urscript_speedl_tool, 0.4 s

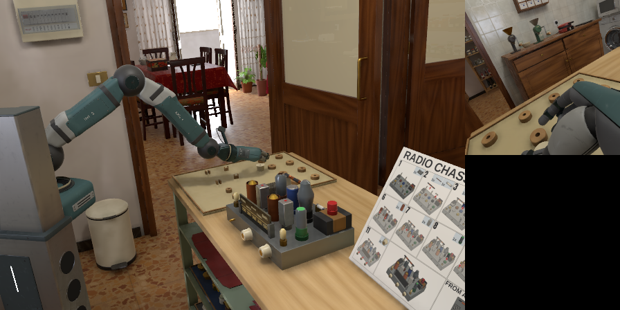R 60 537 1553, 37 49 79, 90 1 -43, 26, tips 15 18 125, 15 76 125, 6 44 74. Base. Camera 1422, -3 32 95, 100 8 0

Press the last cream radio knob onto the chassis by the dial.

speedl(in_tool([-0.027, 0.001, 0.015, -0.01, 0.06, -0.01]), a=5)
rq_move(184)
set_thumb([0.000, 0.000, 0.000])
set_index([0.000, 0.000, 0.000])
set_middle([0.000, 0.000, 0.000])
set_base([0.000, 0.000, 0.000])
